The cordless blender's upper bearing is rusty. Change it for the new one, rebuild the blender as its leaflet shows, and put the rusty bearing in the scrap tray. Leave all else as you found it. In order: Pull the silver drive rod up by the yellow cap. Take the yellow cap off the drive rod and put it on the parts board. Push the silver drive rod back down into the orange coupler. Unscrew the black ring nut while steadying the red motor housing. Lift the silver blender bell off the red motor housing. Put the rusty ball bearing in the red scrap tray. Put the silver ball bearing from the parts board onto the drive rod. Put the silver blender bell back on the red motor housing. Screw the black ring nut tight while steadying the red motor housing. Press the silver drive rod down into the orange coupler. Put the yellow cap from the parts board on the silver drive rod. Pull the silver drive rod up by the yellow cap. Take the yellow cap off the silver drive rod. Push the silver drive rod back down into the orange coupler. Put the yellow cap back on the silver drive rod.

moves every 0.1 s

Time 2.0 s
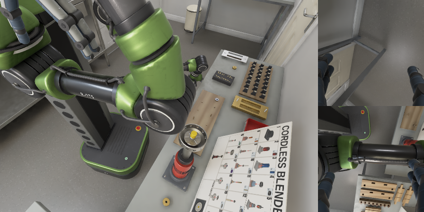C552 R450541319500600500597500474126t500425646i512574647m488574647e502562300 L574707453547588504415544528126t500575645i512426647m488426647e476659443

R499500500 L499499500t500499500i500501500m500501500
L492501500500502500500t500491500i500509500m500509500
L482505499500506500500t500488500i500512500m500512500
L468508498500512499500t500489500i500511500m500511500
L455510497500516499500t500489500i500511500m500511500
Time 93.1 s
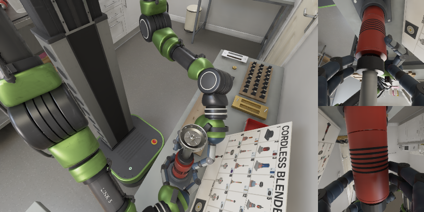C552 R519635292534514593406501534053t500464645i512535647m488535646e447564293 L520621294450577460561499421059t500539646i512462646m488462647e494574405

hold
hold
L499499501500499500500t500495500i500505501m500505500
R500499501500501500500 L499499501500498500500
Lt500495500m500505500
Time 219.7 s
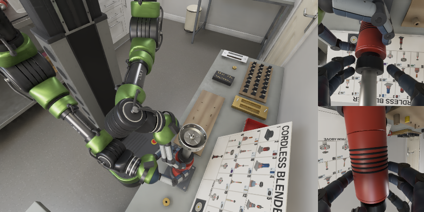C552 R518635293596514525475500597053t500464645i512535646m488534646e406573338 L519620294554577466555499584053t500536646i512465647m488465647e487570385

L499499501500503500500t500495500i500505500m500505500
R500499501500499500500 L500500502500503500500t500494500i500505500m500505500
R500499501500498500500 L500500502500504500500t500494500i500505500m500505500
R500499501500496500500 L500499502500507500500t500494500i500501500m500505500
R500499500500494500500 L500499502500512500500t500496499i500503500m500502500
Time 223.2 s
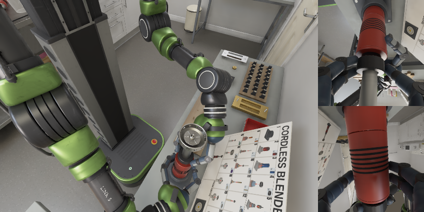C552 R520635293536514592407500536053t500465645i512535646m488535646e445565295 L520620294452577458564499423043t500531645i512470647m488471647e493574406

R497499503499515500500 L497500504500471500500t500503500i500496500m500496500
R497499503499519500500 L497500504500464500500t500507500i500492500m500492500
R497499503500522500500 L496499503500459500500t500507500i500494500
R497499503500523500500 L496498502499457500500t500505500
R497500503500524500500 L497498501499455499500
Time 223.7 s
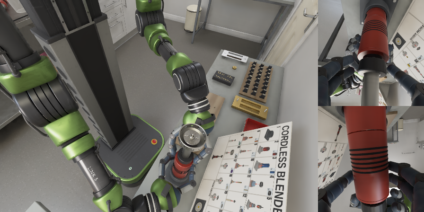C552 R519635293556515582417500556053t500464645i512535646m488535646e432572311 L519621295475578442592501461058t500538645i512463647m488463647e488575416

R498499503500526500500 L498498501499452499500
R497499504500528499500 L498497500499448498500
R497499504500529499500 L498496499498445498500
R497499504501530499500 L497496499498443498500
R498499504501530499500 L497496498499443498500
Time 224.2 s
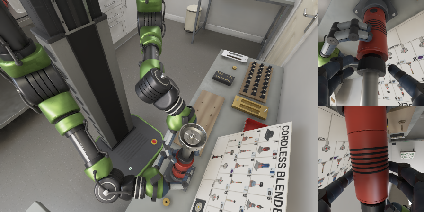C552 R519635293581514556443501582053t500464645i512535646m488535646e419575329 L519621295519577439596500529059t500539645i512462647m488462647e489575410

R498499504500530499500 L496497498500444499500
R498499504500526500500 L496498498501450499500
R497499503501521500500 L496498499501459500500
R498500503501514501500 L498499500501472500500
L499499501
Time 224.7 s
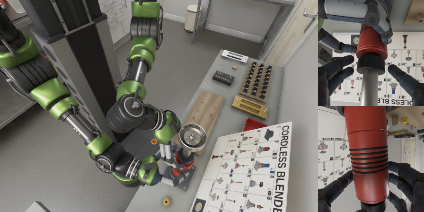C552 R518635293595514527473500596053t500464645i512535646m488535646e407573338 L519620294553576463559499581059t500539645i512462647m488462647e487571387

hold
hold
hold
hold
hold
R499499501 L500500501500501500500t500497500i500503500m500504500
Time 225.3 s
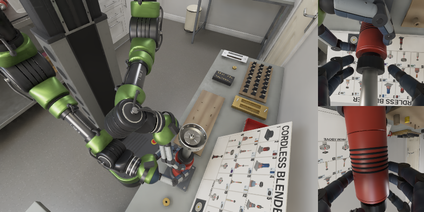C552 R518635293596514525475500597053t500464645i512535646m488535646e406573338 L519620294554577466554498584059t500539645i512462647m488462647e487570385

Lt500495500i500505500m500505500
R499499501500499500500 L500500501500502500500i500505500m500505500
L500499501500503500500t500495500i500505500m500505500
Lt500495500i500505500m500505500
R499499501500498500500 L500499502499503500500t500495500i500505500m500505500
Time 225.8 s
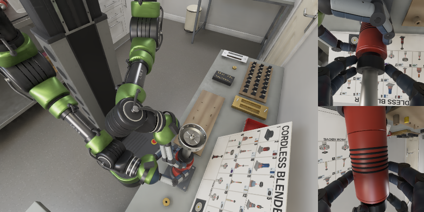C552 R518635293596514525474500597053t500464645i512535646m488535646e406573338 L519620294553577465557498582045t500532645i512469647m488469647e487570386

R500499501500496499500 L500500502499507500500t500495500i500505500m500506500
R500499500500494499500 L500500502500512500500t500501500i500501500m500506500
R500499500500490500500 L501500503500520500500t500497499i500503499m500503499
R501499499500486500500 L502500503500528500500t500490498i500508498m500506498
R501499499500482500500 L502500504500534500500t500483495i500512497m500510497
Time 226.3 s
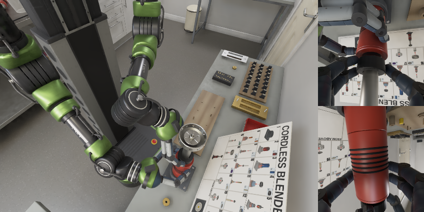C552 R519635293592514536463501593053t500465645i512535646m488535646e410574337 L519620294543577453574499567042t500530645i512470647m488472647e488572393

R501499499500481500500 L502500504500537500500t500483495i500513497m500512497
R501499499500480500500 L502500503500538500500t500483495i500514497m500513497
R501500499500480501500 L502500503499538500500
R501500498500480501500 L502499502499538500500
R501500498500480501500 L502499502499538500500
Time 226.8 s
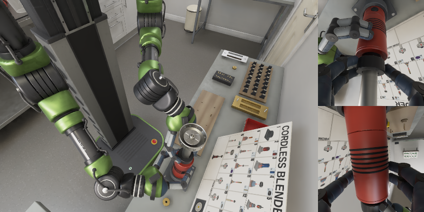C552 R519635293579514559440500580053t500465645i512535646m488535646e419575329 L519620294514577438598500521040t500529645i512471647m488472647e489575410

R501500499500480500500 L502500502499537500500
R501500499500480500500 L502500502499537499500
R502500499500480500500 L502500501499537499500
R502500499500480500500 L503500501499538500500
R502500499500480500500 L503500500499538500500
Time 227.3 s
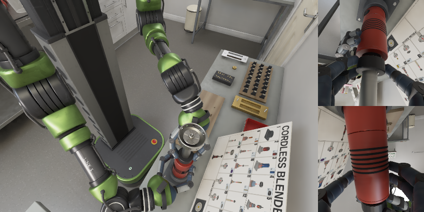C552 R519635293561513578421500562053t500465645i512536646m488535646e429573316 L519620294481578440595500470040t500529645i512471647m488473647e488575416

R502500499499480500500 L504500500499537500500
R502499499499480501500 L503500499499537500500
R502499500499480501500 L503499499499537500500
R502499500499482500500 L502499499499533500500
R501499501500485500500 L502499500499527500500
